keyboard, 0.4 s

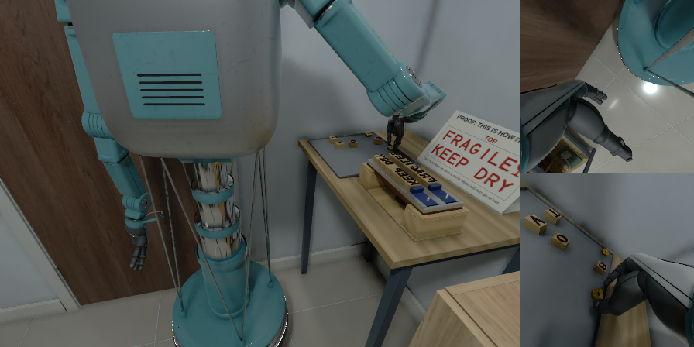R 470 431 898, 0 100 0, -1 0 100, 20, tips 16 23 124, 15 71 125, 6 44 74. L -435 726 611, -4 57 -82, 25 -79 -56, 96, tips 15 12 123, 21 -106 124, 4 -106 125. Base. Camera 1268, -1 52 85, 100 3 0

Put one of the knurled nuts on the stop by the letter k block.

R> d1 f15
